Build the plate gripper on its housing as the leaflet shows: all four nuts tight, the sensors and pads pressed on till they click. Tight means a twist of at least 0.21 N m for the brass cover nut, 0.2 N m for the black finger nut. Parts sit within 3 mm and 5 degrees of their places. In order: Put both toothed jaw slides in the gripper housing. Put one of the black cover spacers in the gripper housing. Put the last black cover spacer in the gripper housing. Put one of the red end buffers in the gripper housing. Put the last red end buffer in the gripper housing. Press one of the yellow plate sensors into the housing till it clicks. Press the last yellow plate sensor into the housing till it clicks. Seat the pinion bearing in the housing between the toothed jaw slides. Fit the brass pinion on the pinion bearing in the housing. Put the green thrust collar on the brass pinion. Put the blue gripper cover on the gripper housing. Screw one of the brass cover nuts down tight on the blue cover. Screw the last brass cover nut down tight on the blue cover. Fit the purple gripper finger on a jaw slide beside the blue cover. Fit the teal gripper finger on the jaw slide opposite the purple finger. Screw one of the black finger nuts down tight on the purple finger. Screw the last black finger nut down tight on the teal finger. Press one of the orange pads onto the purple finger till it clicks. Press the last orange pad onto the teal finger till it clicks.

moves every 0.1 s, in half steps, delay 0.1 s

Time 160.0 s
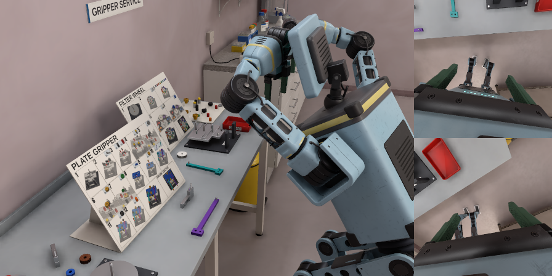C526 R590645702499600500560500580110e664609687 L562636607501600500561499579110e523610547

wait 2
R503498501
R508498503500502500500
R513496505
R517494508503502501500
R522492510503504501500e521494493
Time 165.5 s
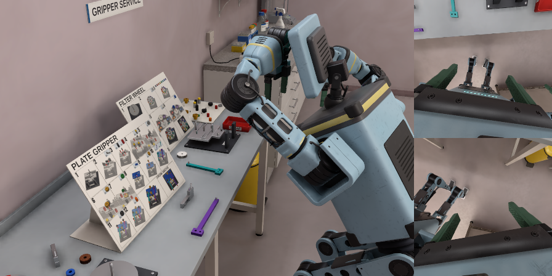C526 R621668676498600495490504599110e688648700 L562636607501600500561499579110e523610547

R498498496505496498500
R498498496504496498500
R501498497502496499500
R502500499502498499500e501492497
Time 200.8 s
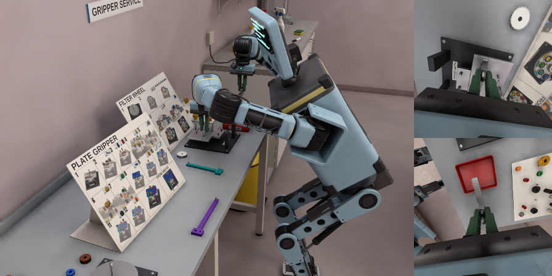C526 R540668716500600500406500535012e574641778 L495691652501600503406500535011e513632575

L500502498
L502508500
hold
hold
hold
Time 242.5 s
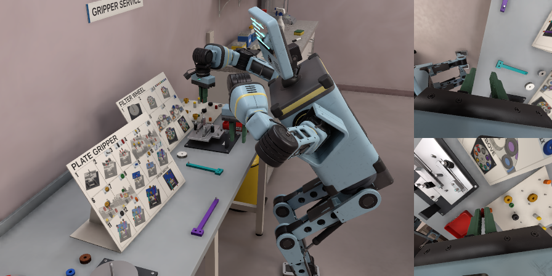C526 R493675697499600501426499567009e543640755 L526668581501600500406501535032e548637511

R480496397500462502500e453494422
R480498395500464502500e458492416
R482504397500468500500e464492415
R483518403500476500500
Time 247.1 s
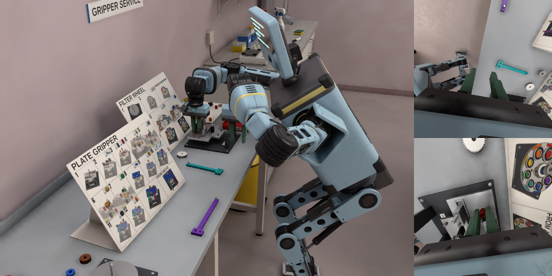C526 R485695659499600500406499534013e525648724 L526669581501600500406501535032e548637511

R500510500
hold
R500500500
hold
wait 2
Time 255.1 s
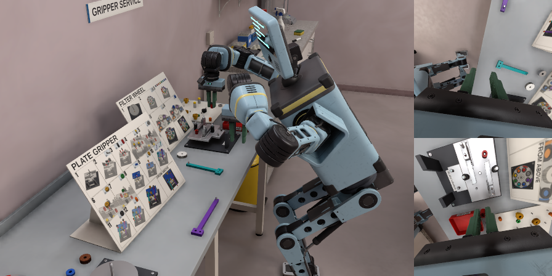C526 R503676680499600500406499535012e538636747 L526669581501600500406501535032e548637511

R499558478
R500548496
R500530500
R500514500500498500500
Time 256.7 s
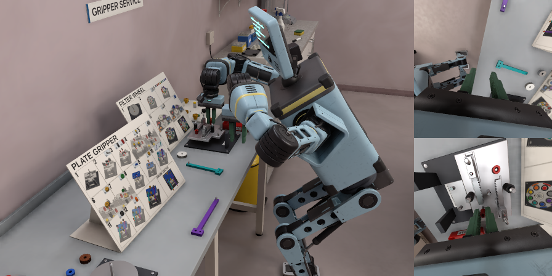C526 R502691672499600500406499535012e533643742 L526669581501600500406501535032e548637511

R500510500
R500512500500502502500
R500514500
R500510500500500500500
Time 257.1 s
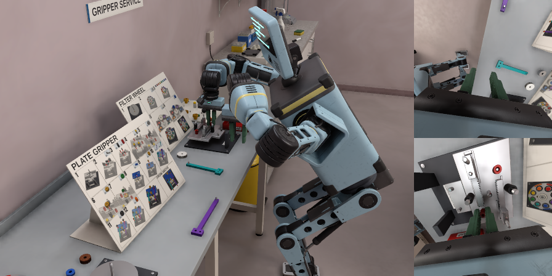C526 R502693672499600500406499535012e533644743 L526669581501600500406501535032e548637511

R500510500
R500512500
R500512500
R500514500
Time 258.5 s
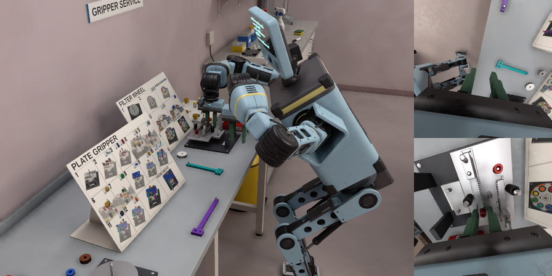C526 R502695672499600500406499535021e533646743 L526669581501600500406501535032e548637511

R500492500
R500478500
R500460500
R500442500
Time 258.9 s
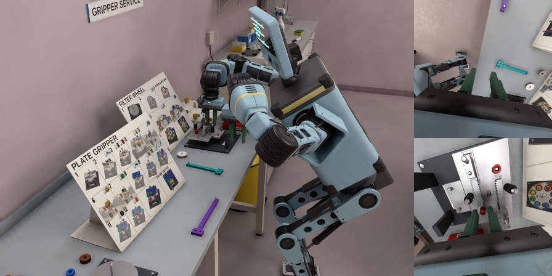C526 R502692672499600500406499535021e533645743 L526669581501600500406501535032e548637511

R497428508
R493420525e517458508
R488434553
R480464582
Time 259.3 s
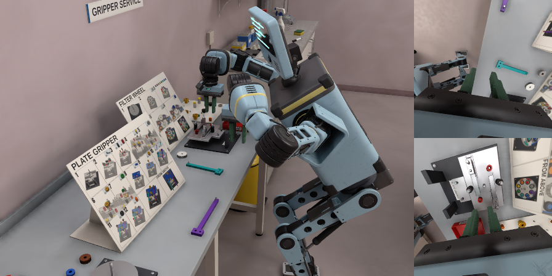C526 R501676676499600500406499535021e535638743 L526669581501600500406501535032e548637511

R476492600
R476508604
R476514604500500500503e536518553
R476514604e537512547
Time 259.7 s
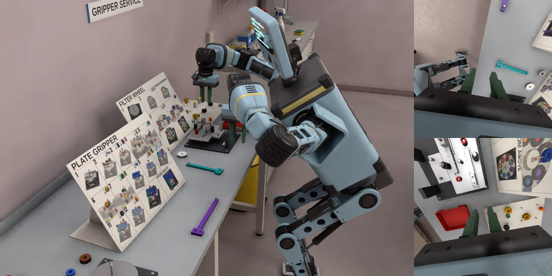C526 R496674698499600499406499535023e542639754 L526669581501600500406501535032e548637511

R476514604
R476516604
R476516604502500500500
R476516604
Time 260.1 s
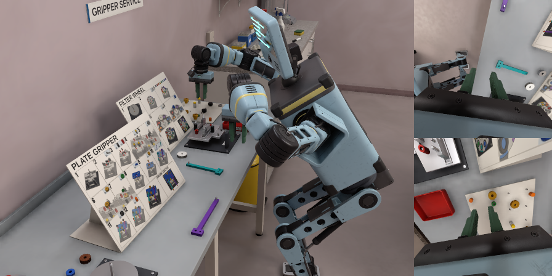C526 R491677721499600499406499535024e550643764 L526669581501600500406501535032e548637511

R476516602502500498503e520508518
R476516602e520508517
R476522600e516512514
R476534596e513516512
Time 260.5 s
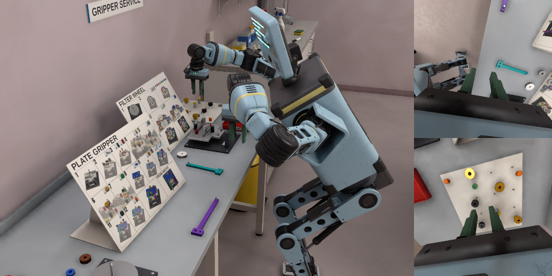C526 R485681744500600500406500535027e555646769 L526668581501600500406501535032e548637511

R481546578e509520509
R488554551e507520509
R493552525
R497536508
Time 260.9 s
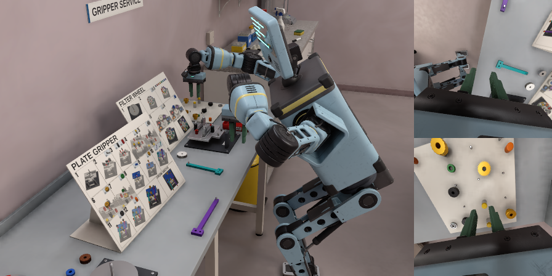C526 R482692759500600500406500535027e556650771 L526669581501600500406501535032e548637511

R500520500
R500508500
R500502500
hold
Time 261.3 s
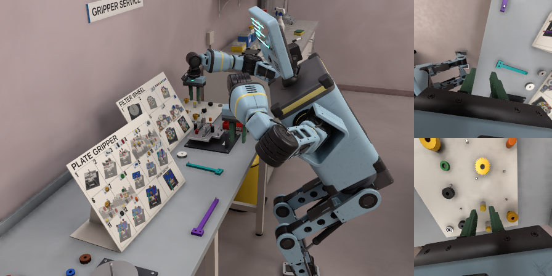C526 R482695759500600500406500535027e557652771 L526669581501600500406501535032e548637511

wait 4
R500512498498500500500
R498524498
R498532500
R498532500500500502500
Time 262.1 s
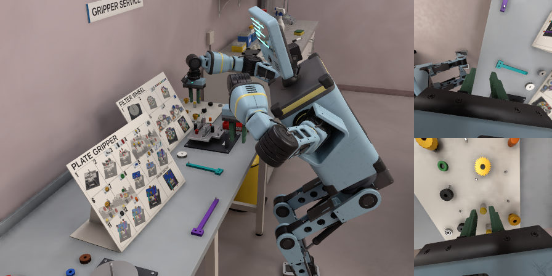C526 R481699759500600499406500535027e557654771 L526669581501600500406501535032e548637511

R500526500
R500516498
R500508498
hold
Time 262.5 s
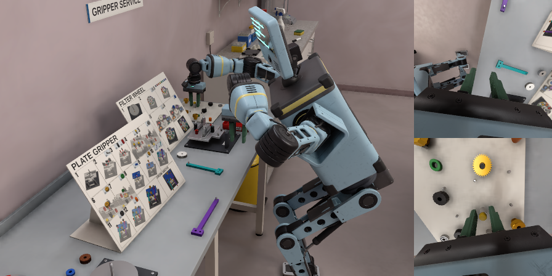C526 R481704759499600499406499535027e557656772 L526669581501600500406501535032e548637511

hold
R500500500500500500473
hold
hold
hold
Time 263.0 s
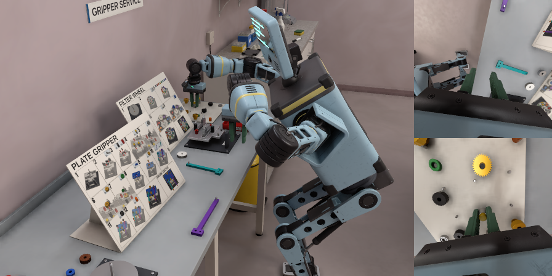C526 R481704759499600499406499535016e557656772 L526669581501600500406501535032e548637511

R500490500
R500476500
R500458500
R500440500e497470496
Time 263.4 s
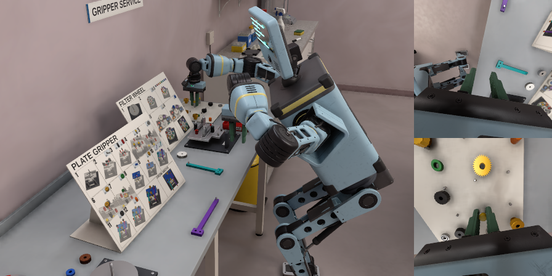C526 R481702759499600499406499535015e557655772 L526669581501600500406501535032e548637511

R503424488
R508416467
R515428439
R522452416
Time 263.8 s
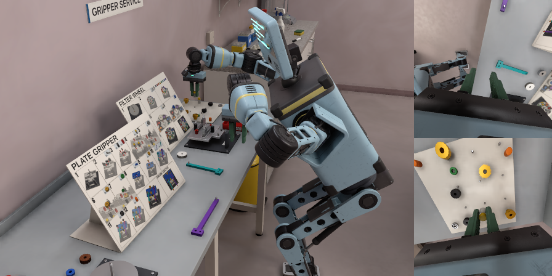C526 R482686755499600499406499535015e556649770 L526669581501600500406501535032e548638511

R526470402
R528482399e486484486
R528486397e486482484
R528486397e477484477
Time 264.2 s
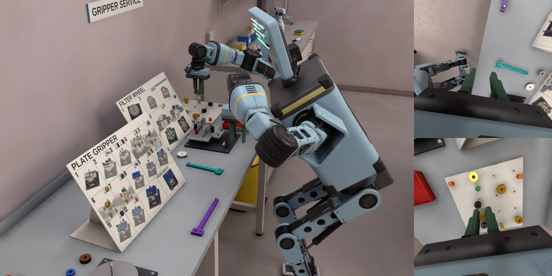C526 R488678735499600500406499535015e554645768 L526669581501600500406501535032e548637511

R528488397e475488475
R526488396e470486468
R527488394e465482460
R529488395e467478458
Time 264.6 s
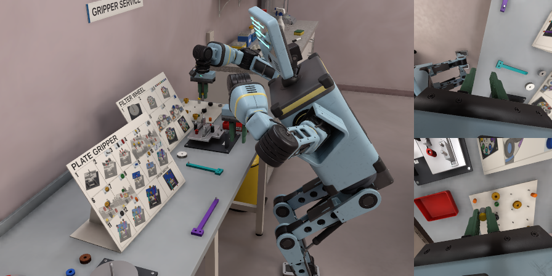C526 R494675712499600500406499535015e549642762 L526669581501600500406501535032e548637511

R528488397
R526488396
R526488396
R528486397
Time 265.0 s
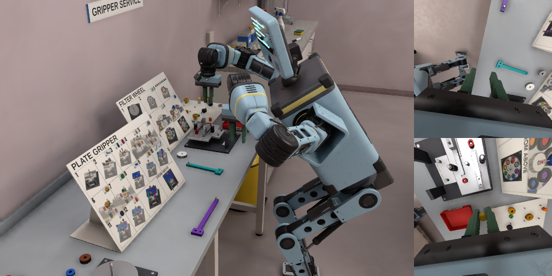C526 R500673689499600500406499535015e541637752 L526669581501600500406501535032e548637511

R528488397500498500500e470474432
R528494397e472476428
R526516404e472494432
R522544420498500500500e474510445
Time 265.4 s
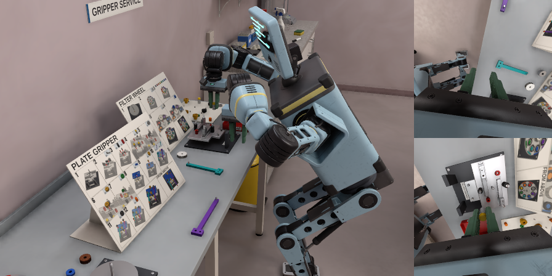C526 R506670666499600500406499534015e533632736 L526669581501600500406501535032e548637511

R515564445e480524467
R507570477e487528490
R500560496e492530503
R500540502e495522505
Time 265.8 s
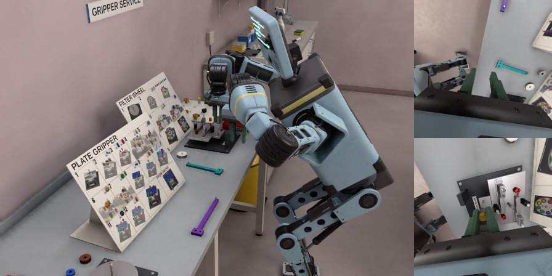C526 R509683654499600500406499534015e529636728 L526669581501600500406501535032e548637511

R500520500
R500506500
hold
hold
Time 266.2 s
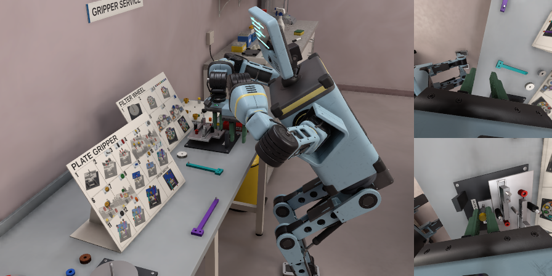C526 R509688654499600499406499534015e528639728 L526669581501600500406501535032e548637511

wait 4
R500502500
R498504500
R498506498
R498508498
R500508500
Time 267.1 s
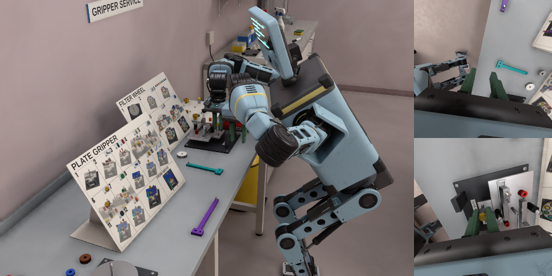C526 R509689654499600499406499534015e528640728 L526669581501600500406501535032e548637511

R500506500500502500500
R500506500
R500508500
R500508500
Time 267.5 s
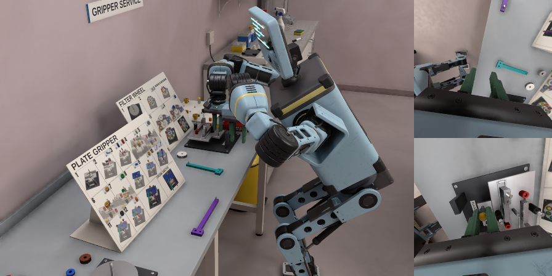C526 R509691653499600499406499535015e528641728 L526669581501600500406501535032e548637511

R500508500
R500508500
R500508500
R500510500
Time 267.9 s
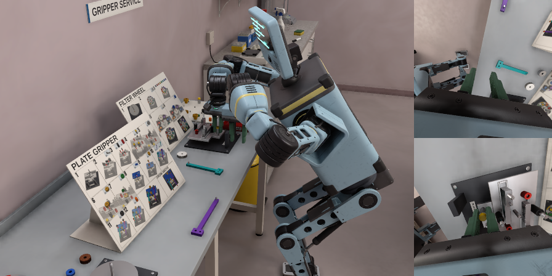C526 R509693653499600499406499535015e528642728 L526669581501600500406501535032e548637511

R500510500
R500506500
hold
hold
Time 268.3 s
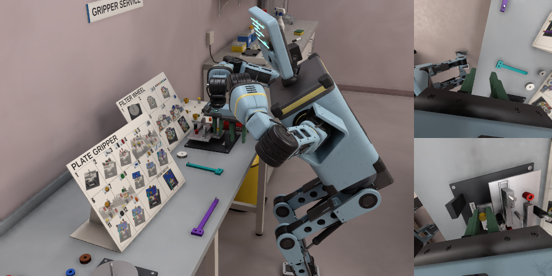C526 R509694653499600499406499535015e527643728 L526669581501600500406501535032e548637511

R500500500
R500504500
R500506500502498500500
R500508500
R500512500
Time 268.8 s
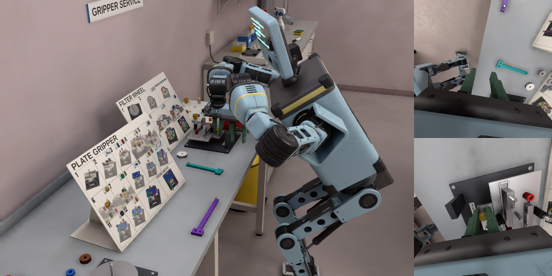C526 R509695653499600500406499535015e527643728 L526669581501600500406501535032e548637511

R500516500
R500518500
hold
R500518500
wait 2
R500510500
R500502500
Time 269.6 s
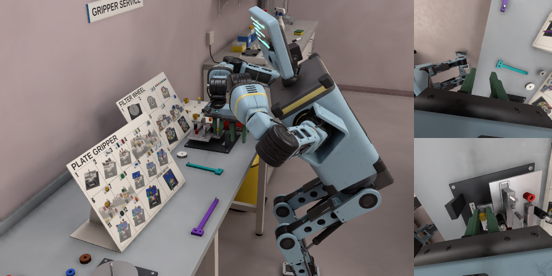C526 R509695653499600500406499534015e527643728 L526669581501600500406501535032e548637511

R500500500
R500500500500500502510
R500500500500500502509
hold
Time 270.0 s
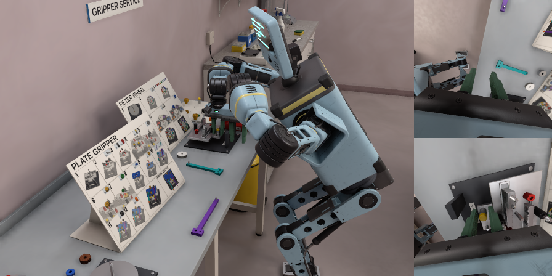C526 R509695653498600500406498534025e527643728 L526669581501600500406501535032e548637511

hold
R500498500
R500486500
R500470500
R500450500
R500436502e509460493
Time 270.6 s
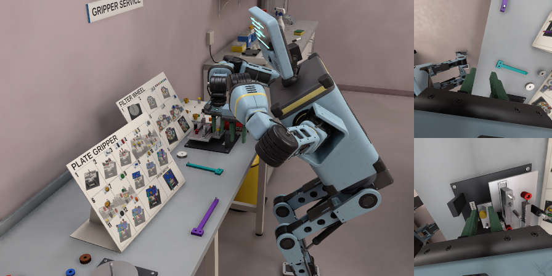C526 R509692653498600500406498534024e528642728 L526669581501600500406501535032e548637511

R496424516
R494420536
R488444567502500498500
R483474593
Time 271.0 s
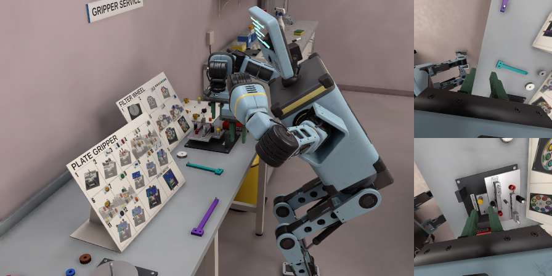C526 R508676657498600500406498534024e531634730 L526669581501600500406501535032e548637511

R479496604e533510576
R479506604500500500500e537514577
R480510602e540518573
R481512605
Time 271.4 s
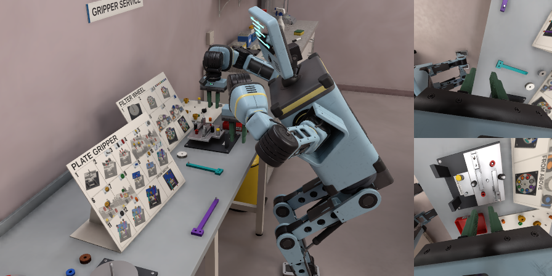C526 R504673679499600500406499534024e538635746 L526669581501600500406501535032e548637511

R481510605
R479510604
R480510602
R480510602e541514543
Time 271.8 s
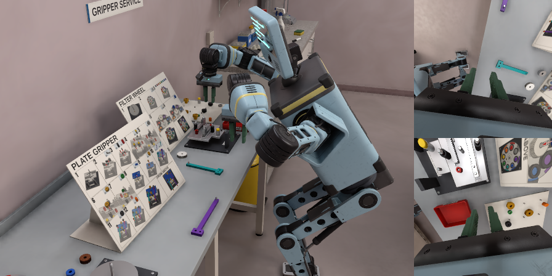C526 R500675702499600500406499534024e547641760 L526669581501600500406501535032e548637511

R481510605e542510539
R481510605502500500503e540510535
R480510602
R480510602
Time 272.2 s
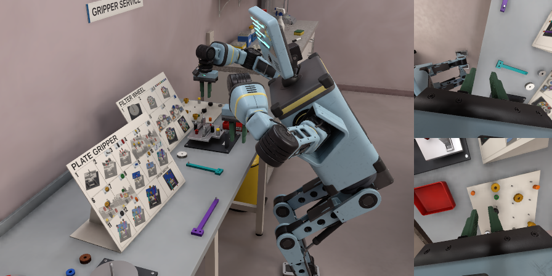C526 R496677725499600500406499534024e556644769 L526668581501600500406501535032e548637511

R480510602500502500500
R481510605
R481512605
R480514602e511506507
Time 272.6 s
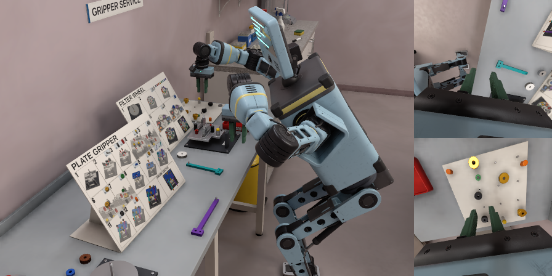C526 R492680748499600500406499535027e561647773 L526669581501600500406501535032e548637511

R480524598e507506505
R483534591e500506502
R486548565
R492554535
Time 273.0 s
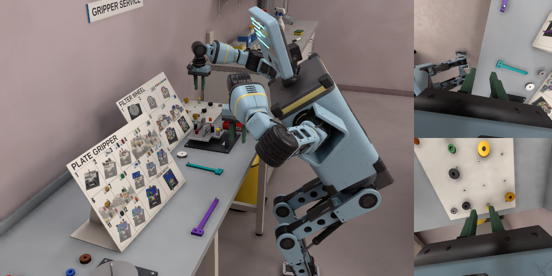C526 R488685770499600500406499535027e563649775 L526669581501600500406501535032e548638511

R496544514
R500528504
R500514500500500500500
hold
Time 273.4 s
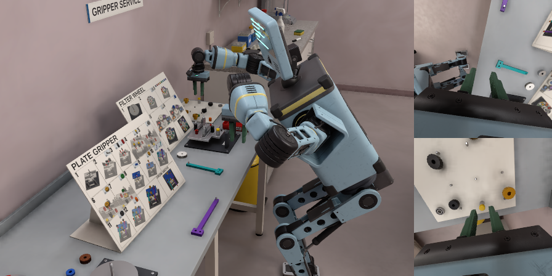C526 R487694775499600500406499535027e563652775 L526668581501600500406501535032e548638511

R498500498
hold
hold
hold
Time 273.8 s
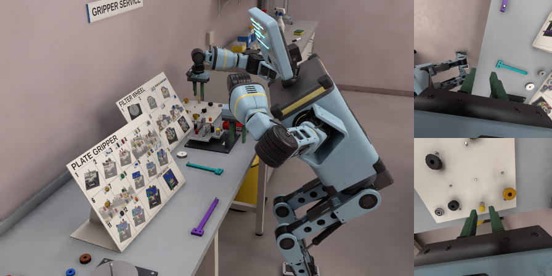C526 R487695775499600500406499535027e563653775 L526669581501600500406501535032e548638511

hold
R502512500
R502524498
R502534498
R500536498
